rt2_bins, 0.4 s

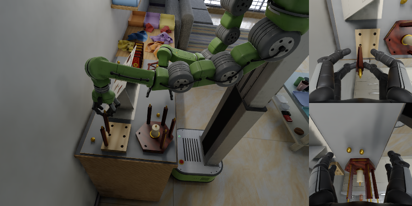R 406 13 926, 2 43 -90, -100 4 0, 126, tips 19 -74 147, 18 74 147, -18 74 147, -18 -74 147. L 666 238 1015, 1 0 -100, -100 10 -1, 47, tips 18 31 147, 18 -31 146, -18 -13 142, -18 13 142. Base. Camera 475 736 1645, -4 -68 -74, -100 -3 8

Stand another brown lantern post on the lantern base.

0 128 128 128 128 128 128 0 128 128 128 128 128 128 128 128 128 128 128 128 109 136 129 129 127 77 161 128 128 128 128 128 128 128 128 128 128 128 128 128 128 128
